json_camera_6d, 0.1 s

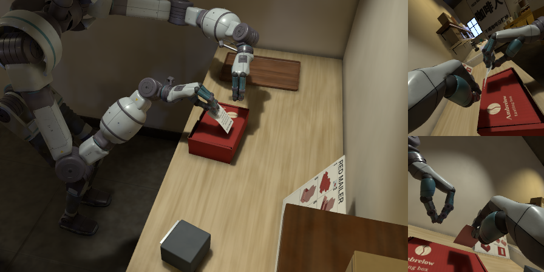R 34 -106 1598, 78 60 18, 47 -38 -80, 0, tips 22 51 152, 30 66 154, 6 70 153. L 132 -157 1674, -4 94 34, 5 -34 94, 0, tips 21 -53 152, 30 -64 154, 7 -61 153. Base. Camera 1979, 2 -74 -67
{"right": {"position": [0.034, -0.106, 1.598], "rotation": [0.410, -0.706, 0.577, 0.469, -0.379, -0.798], "gripper": 0.000, "thumb": [0.022, 0.051, 0.152], "index": [0.030, 0.066, 0.154], "middle": [0.006, 0.070, 0.153]}, "left": {"position": [0.132, -0.157, 1.674], "rotation": [-0.998, -0.060, 0.036, 0.055, -0.342, 0.938], "gripper": 0.000, "thumb": [0.021, -0.053, 0.152], "index": [0.030, -0.064, 0.154], "middle": [0.007, -0.061, 0.153]}, "base": [0.000, 0.000, 0.000]}

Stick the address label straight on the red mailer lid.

{"right": {"position": [0.040, -0.109, 1.618], "rotation": [0.406, -0.708, 0.578, 0.472, -0.380, -0.796], "gripper": 0.000, "thumb": [0.022, 0.058, 0.150], "index": [0.030, 0.060, 0.151], "middle": [0.006, 0.068, 0.151]}, "left": {"position": [0.131, -0.158, 1.674], "rotation": [-0.998, -0.057, 0.035, 0.053, -0.342, 0.938], "gripper": 0.000, "thumb": [0.024, -0.073, 0.144], "index": [0.029, -0.048, 0.147], "middle": [0.007, -0.056, 0.151]}, "base": [0.000, 0.000, 0.000]}
